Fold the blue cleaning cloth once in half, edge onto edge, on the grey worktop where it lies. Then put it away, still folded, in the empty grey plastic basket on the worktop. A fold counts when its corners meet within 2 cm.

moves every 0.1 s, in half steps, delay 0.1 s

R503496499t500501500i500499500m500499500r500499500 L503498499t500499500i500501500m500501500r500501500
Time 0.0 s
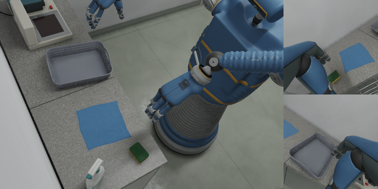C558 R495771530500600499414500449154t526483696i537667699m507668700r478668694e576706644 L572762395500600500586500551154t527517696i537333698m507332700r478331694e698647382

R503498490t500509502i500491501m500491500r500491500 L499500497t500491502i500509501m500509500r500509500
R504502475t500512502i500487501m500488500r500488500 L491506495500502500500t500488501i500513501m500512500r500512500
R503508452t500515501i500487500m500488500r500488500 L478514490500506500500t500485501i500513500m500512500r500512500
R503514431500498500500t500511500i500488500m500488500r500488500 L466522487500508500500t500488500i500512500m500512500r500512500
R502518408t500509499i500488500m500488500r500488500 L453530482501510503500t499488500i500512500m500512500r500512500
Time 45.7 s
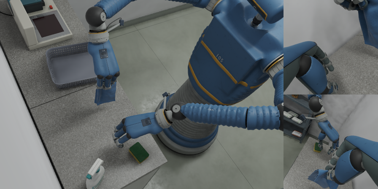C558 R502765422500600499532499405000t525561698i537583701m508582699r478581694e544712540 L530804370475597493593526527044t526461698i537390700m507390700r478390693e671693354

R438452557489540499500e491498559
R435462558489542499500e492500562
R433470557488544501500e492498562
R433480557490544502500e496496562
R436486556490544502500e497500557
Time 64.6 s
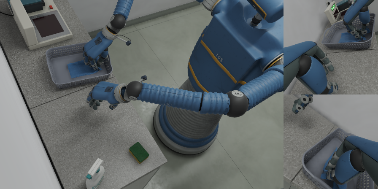C558 R484826489501600501417502444000t526561698i536584701m507580699r478581694e547715603 L502808415500600500591500459044t527461698i537390700m507390700r478390693e635718377

R501458498519500474500
R502458496521500468500
R500462496522500467500
R501466494524500468500
R501470494523500469500
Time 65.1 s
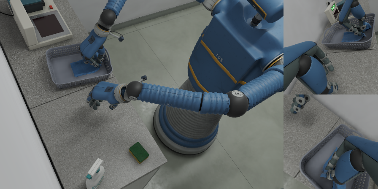C558 R485819490522596515420527446000t526561698i536584701m507580699r478581694e545709593 L502808415500600500591500459044t527461698i537390700m507390700r478390693e635718377

R501474494520500472500e479520407
R502480496516500479500
R504486497509500487500t503529490
hold
hold
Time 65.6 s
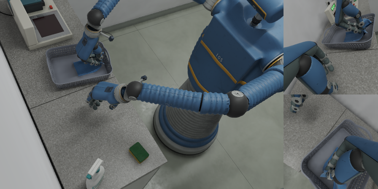C558 R485814489539588526427547450000t526561698i536584701m507580699r478581694e542710578 L502808415500600500591500459044t527461698i537390700m507390700r478390693e635718377

R503496499501500503500
R502496501
hold
hold
hold
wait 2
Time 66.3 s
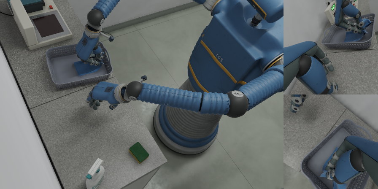C558 R485814489539588526427547451000t526562698i536584701m507580699r478581694e542709577 L502808415500600500591500459044t527461698i537390700m507390700r478390693e635718377

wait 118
L506496506502500505500
L507496513503498511500
L508496523506494519500
L510494532509492525500
L511494540510490532500
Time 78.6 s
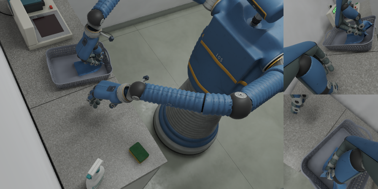C558 R485814489539588526427547451000t526562698i536584701m507580699r478581694e542709577 L502808417493600502592507461044t527461698i537390700m507390700r478390693e637716375

L513496552512492536500
L514500559511494531500e487412559
L516502551509496521500e469402599
L514500537506496514500e458412625
L511500526505496512500e460442621
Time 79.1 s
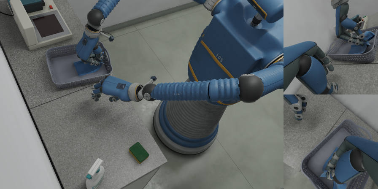C558 R485814489539588526427547451000t526562698i536584701m507580699r478581694e542709577 L502807427470595509589532468044t527461698i537390700m507390700r478390693e639695383

L514504525504494514500e462468613
L512502529505492521500e462482613
L511500538507490529500e464500597
L513502548509490534500e465522565
L511504551511488535500e468542526
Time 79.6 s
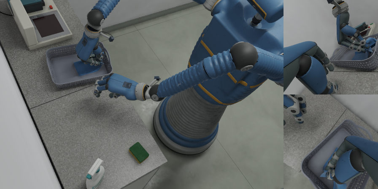C558 R485814489539588526427547451000t526562698i536584701m507580699r478581694e542710577 L503806433453587513584549475044t527460698i537390700m507390700r478390693e633682410

L510508549510488532500e472556489
R503496499 L509510546510490528500e475566466
L508506536508492523500e479562466
L507506529507496517500
hold
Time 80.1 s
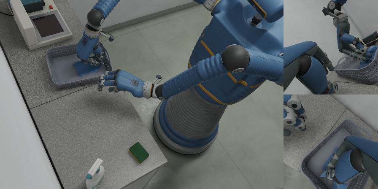C558 R485814489539588526427547451000t526562698i536584701m507580699r478581694e542709577 L503806443433573513571568485044t527461698i537390700m507390700r478390693e628689412

L504502509
hold
hold
L503498499502500501500
hold
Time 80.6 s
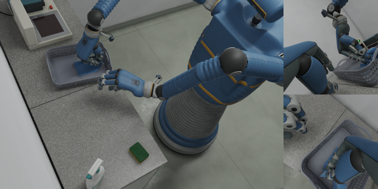C558 R485814489539588526427547451000t526562698i536584701m507580699r478581694e542710577 L503807444431571513570571486044t527461698i537390700m507390700r478390693e627692411

hold
R504496500
hold
hold
L504496500
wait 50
R501490498502500496500
R495482497506500494500
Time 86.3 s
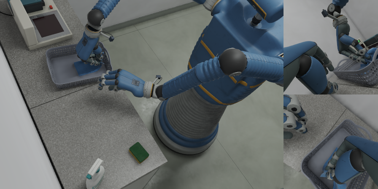C558 R485814489539588526427547451000t526562698i536584701m507580699r478581694e542709577 L503807444430570514569571487044t527461698i537390700m507390700r478390693e627692410

R489470494507500490500
R487464491509500487500 L503496499
R485460490510500485500
R487462491512500486500
R488466493511500488500
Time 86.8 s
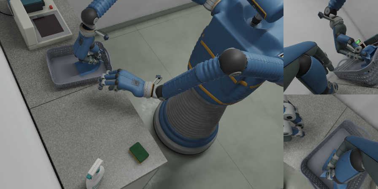C558 R483809488546584530431555453000t526562698i536584701m507580699r478581694e541710568 L503807444430570514569571487044t527461698i537390700m507390700r478390693e627692410

R492470494507500490500
hold
hold
hold
hold
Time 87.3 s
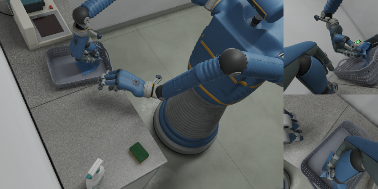C558 R481804487552579534435562456000t526562698i536584701m507580699r478581694e541712558 L503807444430570514569571487044t527461698i537390700m507390700r478390693e627692410

hold
R504496500502500501500
hold
hold
hold
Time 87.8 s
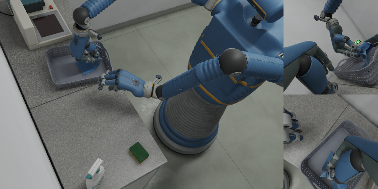C558 R481804487551579534435562456000t526562698i536584701m507580699r478581694e541712558 L503807444430570514569571487044t527461698i537390700m507390700r478390693e627692410

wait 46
R503484499497500505500 L503496495497502496500
R498470499494500511500 L502494488498502492500
R494446499487502520500e505474546 L501492480496504486500
R490426497482504529500e509464568 L503490474495504484500
R487414495477506535500 L503490465493506478500
